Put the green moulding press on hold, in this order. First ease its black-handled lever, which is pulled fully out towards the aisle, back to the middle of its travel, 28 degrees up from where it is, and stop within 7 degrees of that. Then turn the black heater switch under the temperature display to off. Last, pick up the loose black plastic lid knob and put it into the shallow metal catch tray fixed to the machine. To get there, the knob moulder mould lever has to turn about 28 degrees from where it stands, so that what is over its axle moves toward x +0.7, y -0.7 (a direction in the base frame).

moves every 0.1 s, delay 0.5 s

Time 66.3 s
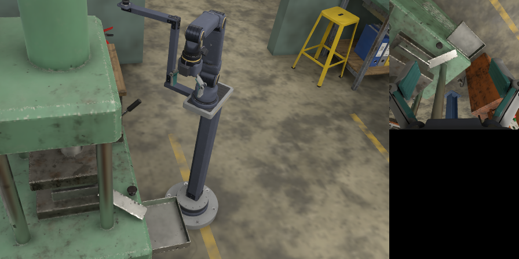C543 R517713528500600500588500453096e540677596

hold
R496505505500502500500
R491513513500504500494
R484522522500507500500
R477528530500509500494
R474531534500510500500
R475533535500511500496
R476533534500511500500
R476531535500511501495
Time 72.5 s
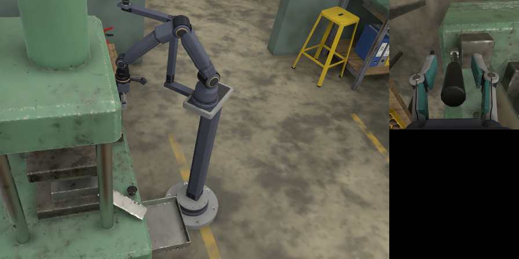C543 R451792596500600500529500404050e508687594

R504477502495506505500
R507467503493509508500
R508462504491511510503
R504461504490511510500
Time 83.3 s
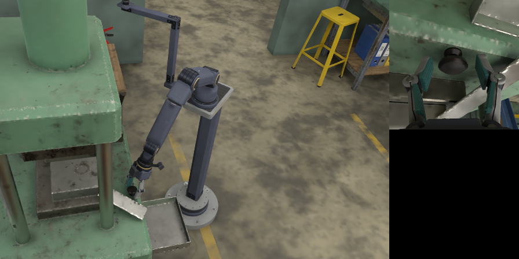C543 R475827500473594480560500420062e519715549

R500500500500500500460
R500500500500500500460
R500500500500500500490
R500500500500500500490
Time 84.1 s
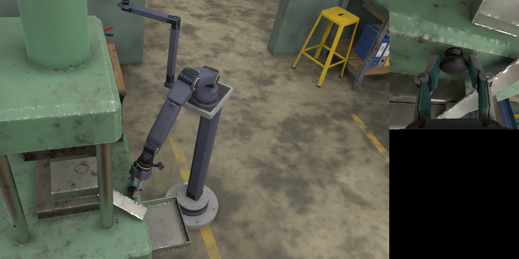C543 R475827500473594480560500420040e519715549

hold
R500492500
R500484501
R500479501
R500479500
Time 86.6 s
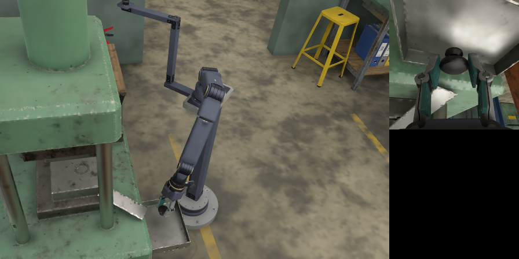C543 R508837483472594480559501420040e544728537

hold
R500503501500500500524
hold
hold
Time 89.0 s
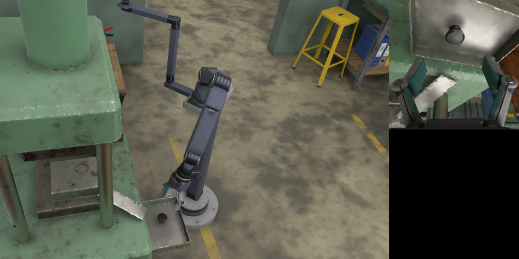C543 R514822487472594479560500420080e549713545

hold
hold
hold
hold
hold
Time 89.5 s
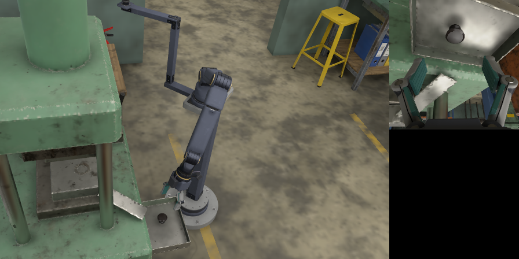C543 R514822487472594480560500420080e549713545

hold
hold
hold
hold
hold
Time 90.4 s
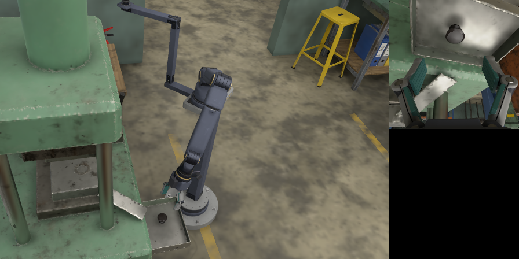C543 R514822487472594480560500420080e549713545

done
